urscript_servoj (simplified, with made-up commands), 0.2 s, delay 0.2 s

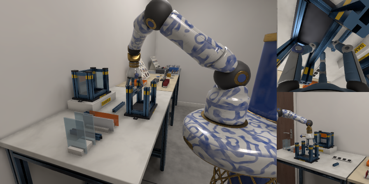R joints 10 51 -66 97 50 65 -59, 347 -395 119, 0 -3 -100, 86 -51 1, 27, tips 0 -20 147, 20 10 146, -19 11 147. Torso joints 594. Base. Camera 495 427 355, -20 -94 -28, -98 21 1
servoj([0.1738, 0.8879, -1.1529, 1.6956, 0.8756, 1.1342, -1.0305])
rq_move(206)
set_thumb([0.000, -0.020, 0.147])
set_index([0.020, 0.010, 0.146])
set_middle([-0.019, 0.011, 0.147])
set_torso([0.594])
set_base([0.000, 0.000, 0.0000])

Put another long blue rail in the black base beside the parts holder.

servoj([0.2176, 0.9725, -1.0572, 1.7343, 0.9738, 1.0179, -1.0885])
rq_move(233)
set_thumb([0.000, -0.006, 0.140])
set_index([0.015, -0.001, 0.143])
set_middle([-0.016, 0.001, 0.144])
